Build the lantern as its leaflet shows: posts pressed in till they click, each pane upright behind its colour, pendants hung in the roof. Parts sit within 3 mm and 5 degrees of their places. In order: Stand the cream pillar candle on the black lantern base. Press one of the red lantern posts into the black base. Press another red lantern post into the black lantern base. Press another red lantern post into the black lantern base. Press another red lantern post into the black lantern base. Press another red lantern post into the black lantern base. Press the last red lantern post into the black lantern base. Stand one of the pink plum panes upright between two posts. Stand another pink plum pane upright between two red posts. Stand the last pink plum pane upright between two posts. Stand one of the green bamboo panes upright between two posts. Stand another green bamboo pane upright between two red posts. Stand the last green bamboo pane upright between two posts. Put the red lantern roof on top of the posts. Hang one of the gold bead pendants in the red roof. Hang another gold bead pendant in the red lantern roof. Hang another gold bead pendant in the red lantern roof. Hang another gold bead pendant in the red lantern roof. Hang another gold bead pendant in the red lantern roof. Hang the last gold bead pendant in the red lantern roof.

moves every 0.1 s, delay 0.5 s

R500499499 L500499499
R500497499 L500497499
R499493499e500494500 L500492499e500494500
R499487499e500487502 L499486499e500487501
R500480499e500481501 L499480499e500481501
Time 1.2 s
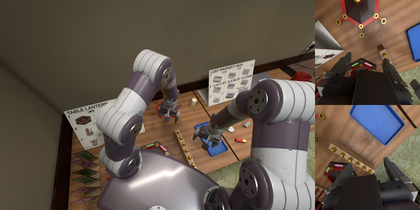C554 R564671312500600500592500460094e561548288 L517672349500600500592500460094e497554321

R500475499e500477498 L500475499e499477499
R500473499e500476497 L500473499e499476498
R499474499e500476498 L500475499e499477499
R499477499e500478500 L499477499e500478501
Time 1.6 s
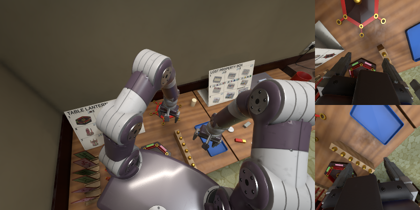C554 R564671312500600500592500460094e561548287 L517671349500600500592500460094e497554320

R500479499e500480501 L499479499e501479501
R500479500e500479501 L500479500e500479501
R500479499e500479501 L500479499e500480500
R499479499e500479501 L500479499e500479500
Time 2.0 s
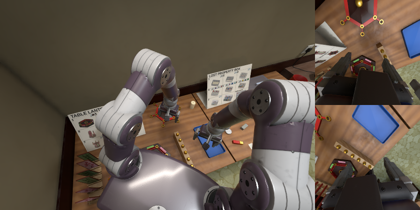C554 R564669312500600500592500460094e561548287 L517670349500600500592500460094e497554320

R499478499e500479500 L499478499e500479500
R500478499e500479500 L499478499e500479500
R500479499e500480500 L500479499e500480500
R500479499e500480500 L500479499e501480500
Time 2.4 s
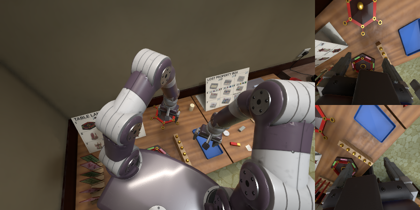C554 R564670312500600500592500460094e561547286 L517670349500600500592500461094e496553320

R500481499e500482502 L500481499e501481502
R500486499e501485506 L499486499e503484504
R499493499e500492505 L499493499
hold
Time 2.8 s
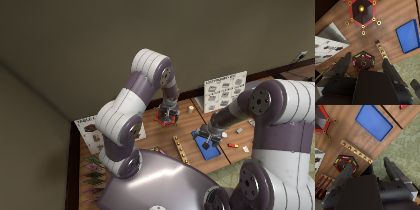C554 R564669312500600500592500460094e561547286 L517670349500600500592500460094e496553320

hold
hold
L500498498
hold
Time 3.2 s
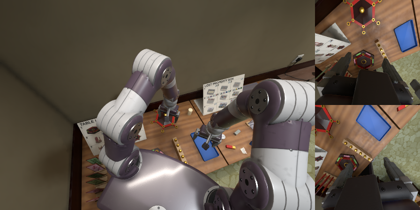C554 R564671312500600500592500460094e561548288 L517672350500600500592500460094e497554321

B500499504
R500499499 B501497513
B503494526
B504491538
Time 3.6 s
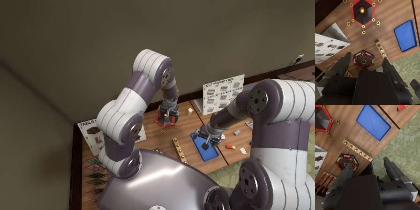C554 R564671312500600500592500460094e561548288 L517672349500600500592500460094e497554321

B505488548
B506486557
B508484566
B508483573
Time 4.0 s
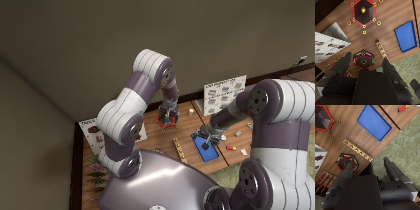C554 R564671312500600500592500460094e561548287 L517671349500600500592500460094e498554321

B509482577
B509481578
B509481578
B509482577
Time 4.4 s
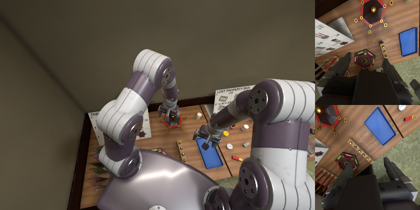C554 R564671312500600500592500460094e561548287 L517672350500600500592500460094e498554321

B508483573
B507484566
B507486558
B506488550
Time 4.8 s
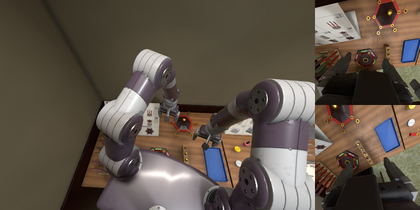C554 R564671312500600500592500460094e561548286 L517672349500600500592500460094e498554321

B504491539
B502493527
B501496514
hold
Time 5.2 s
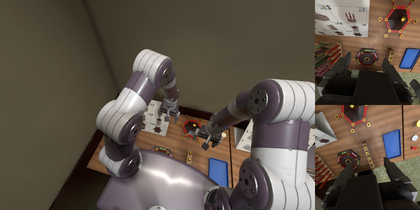C554 R564671312500600500592500460094e561548288 L517671349500600500592500460094e497554321

hold
hold
hold
hold
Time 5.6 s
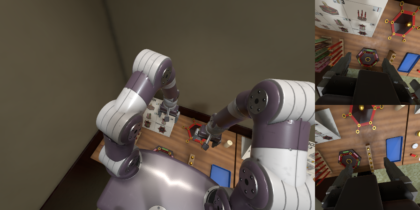C554 R564671312500600500592500460094e561548287 L517672349500600500592500461094e497554320

hold
hold
R507505500500498500500 L497499498500503500500
R517511502500495500495 L494500498500507500492
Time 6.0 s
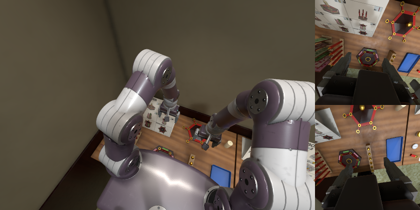C554 R564671312500600500592500460094e561548288 L517671349500600500592500460094e497554320

R529518507500492500500 L491501498500511501500
R539523510500489500496 L488502498500515501491
R544527509500487500500 L486502498500517501500
R545529508501487499496 L485502497500518501494
R545530509501487499500 L484502496499518501500
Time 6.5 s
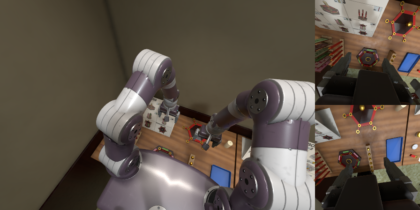C554 R566673312500600500593500463092e564550290 L516671349500600500591500458094e497554321

R544529510501486499496 L484501496499518501495
R545530510501486499500 L484501496500518502500
R546532510501487498496 L484501496500518502494
R546531510501487498500 L485501497500518501500
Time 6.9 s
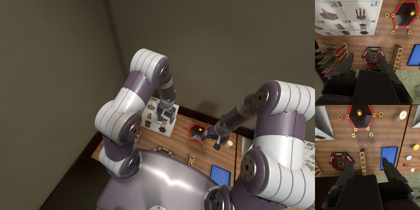C554 R583683316499600499598501478081e577561296 L511673349499600500579501438074e494553321

R546529510500487499496 L485501497500518501494
R545529510500487499500 L484502497500518502500
R545529511501486499497 L484502496500518502494
R546529511501486498500 L484503497499518501500
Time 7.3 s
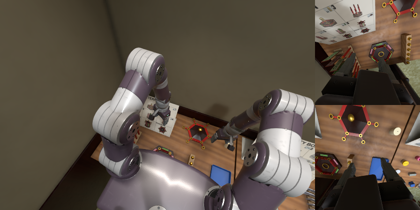C554 R602697321499600500600501498073e592576300 L504674347497600499559501419063e491553321

R545530511501487498500 L483503497499518501495
R535534508501490499500 L482503497500518501500
R522537505501494499500 L482502497500518501494
R510529502501497498500 L483501497500518502500
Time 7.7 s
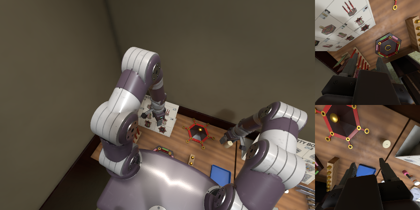C554 R621710325499600499598501518066e603593300 L498675346495600500535502406051e488553322

R503518500501499498503 L483500497500518502494
R500507500 L483501497500518501500
R499501500501500499495 L484502497500517501495
R499499500 L485502497500516501500
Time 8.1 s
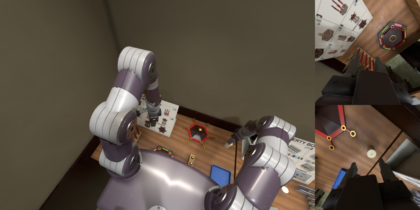C554 R637722329499600500594501533066e609609299 L492676345494600501511501401046e486553323

L487501497500515501500
L491500497500511501500
L494499498500507501500
L497499499
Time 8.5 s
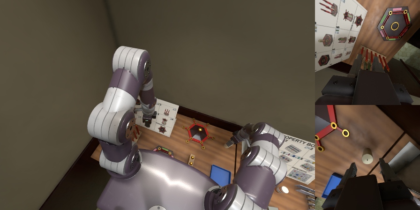C554 R640732330500600500594500535069e609620298 L484677344493600502481501402029e481553324

L498499499500501501503
hold
L500500499500500500496
hold
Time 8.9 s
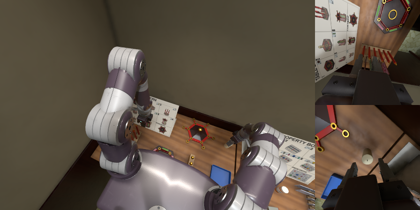C554 R640732330500600501593500536064e609620298 L480678343493600504463501407029e479553323

L499499499
hold
hold
L499500499
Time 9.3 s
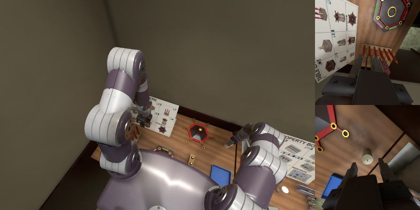C554 R640732330500600501593500535064e609620298 L479677344492600504461500408032e479553323

hold
hold
R499498499
L498499498
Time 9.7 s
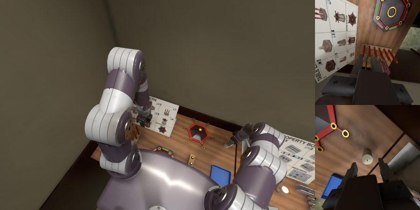C554 R640732330500600501593500535064e609620298 L479678344492600504461500408028e479553323

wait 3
R498503502
R497508504
R498514502
R500517500
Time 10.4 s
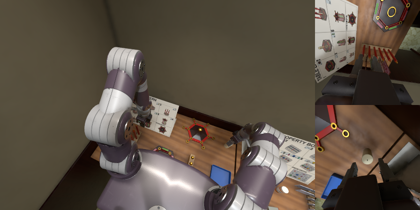C554 R639731330500600501593500535064e609620298 L479677343492600504461500408028e479553323

R500516498500500500500
R499511498
R498506499
R499501500
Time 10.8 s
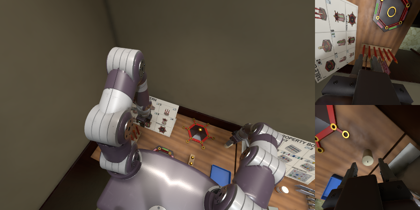C554 R639733331500600500594500535064e608622298 L479677343492600504461500408028e479553323

hold
R499499499
R499499499500500500460
R499499499500500500460
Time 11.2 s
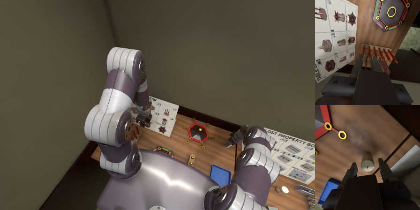C554 R639740331500600500593500535064e607630297 L479677343492600504461500408028e479553323

R499499499500500500460
R499499499500500500490
R499499499500500500490
R499499499500500500490
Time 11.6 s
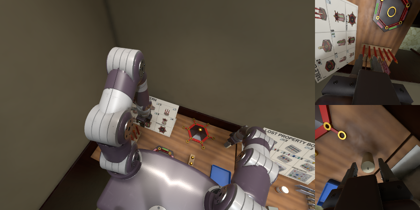C554 R639741331500600500593500535059e607631297 L479677343492600504461500408028e479553323

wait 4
R499490499
R496482499
R481478502500497500500
R462481503500493500500
R451485504500492500500
R447488505500491500500
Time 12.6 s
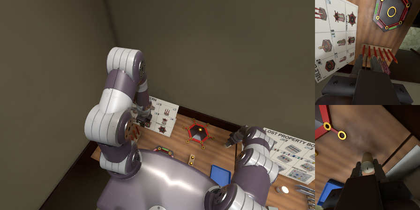C554 R639740331500600500594500535037e607630297 L479677343492600504461500408028e479553323

R445490504499491501500
R444491503499491501500
R443493501500491501500
R444494500500491501500
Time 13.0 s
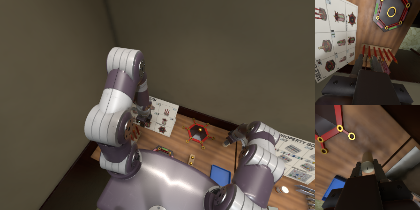C554 R628733332501600501591499541037e603615303 L479677343492600504461500408028e479553323

R444493501500490501500
R443492504500490501500
R443492504500491501500
R443492503500491500500
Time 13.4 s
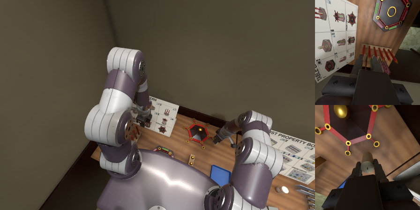C554 R609729334501600500586500551037e594608308 L479677343492600503461500408028e479553323

R444493502500491500500
R444493503500491501500
R447493504500491501500
R453494504500492501500
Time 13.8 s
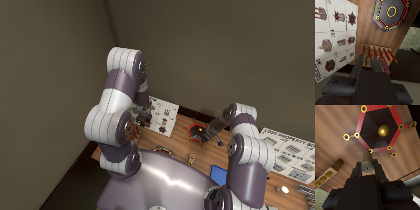C554 R585727335500600500578500563037e578603314 L479677343492600503461500408028e479553323

R466496503500494501500
R480497502501496501500
R490498501
hold
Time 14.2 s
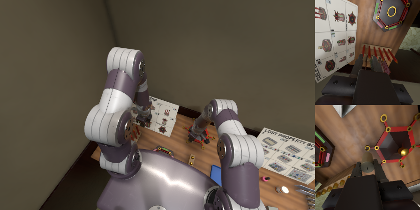C554 R559724336501600500568500574037e556599316 L479677343492600503461500408028e479553323

hold
hold
hold
hold
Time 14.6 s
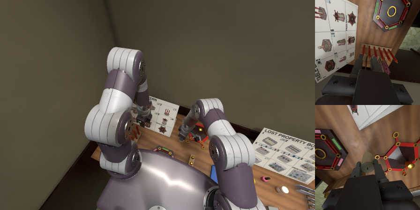C554 R547722338500600500562500578037e549598316 L479677343492600503461500408028e480553323

R501499498
hold
hold
R501499499
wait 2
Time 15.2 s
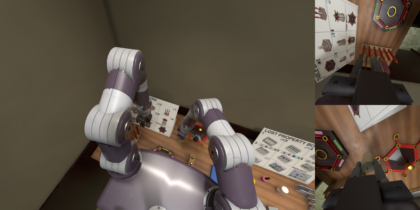C554 R546722338500600501562500579037e548598316 L479677343492600503461500408028e480553323

B497501500
B488505500
R499499498500500500500 B475511500
B463517499
B453521499
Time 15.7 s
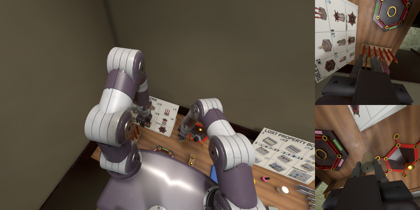C554 R546722338500600501562500579037e548598316 L479677343492600503461500408028e480553323

B447523499
B443525499
B444525499
B449523499
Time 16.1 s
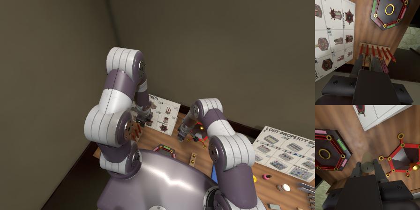C554 R544723336499600500562500579037e545598314 L478678342492600503461500408028e477553320

B456519499
R502499500 B468514499
B480509500
hold
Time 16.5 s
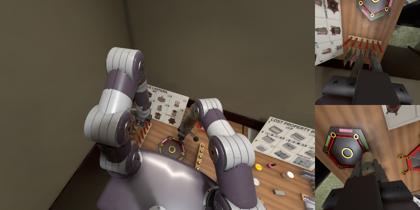C554 R546722338500600500562500579037e549598317 L479677344492600504461500408028e480553324

hold
hold
hold
hold
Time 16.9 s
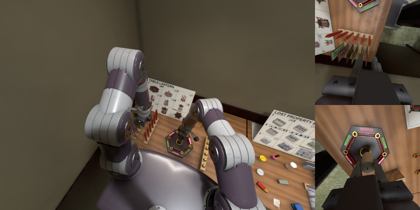C554 R547722339500600501562499579037e551598319 L480677344492600504461501408028e482553326

hold
hold
hold
hold
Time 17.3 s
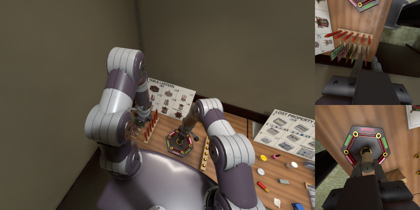C554 R546723337500600500562500579037e547598315 L479678343492600503461500408028e479553322

R501505499 L502507499
R500510497 L501516498
R499512497 L501528498
R500510498 L501538498
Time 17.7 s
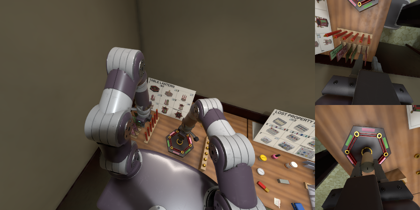C554 R546722338500600500562500579037e549598317 L479677343492600504461500408028e480553324

R500505499 L500541498
R501501499 L500537499
L500528499
L500517500
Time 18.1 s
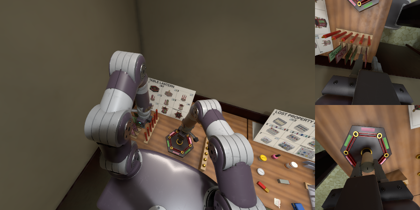C554 R546726337500600500562500579037e548602316 L479685343492600503461500408028e480560325

L500506499
L500501499
hold
hold
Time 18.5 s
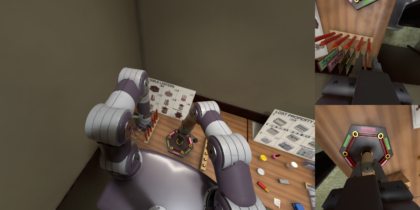C554 R546728337500600500562500579037e548603316 L479701343492600503461499408028e481575327

hold
hold
L501499498
L502498498
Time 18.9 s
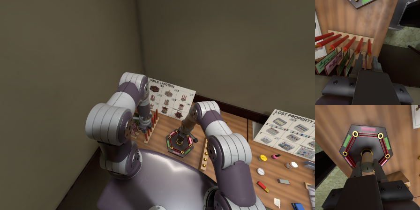C554 R546728337500600500562500579037e548603317 L479703344492600503461500408028e480577327

hold
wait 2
R499504499
R497509499
R498510499
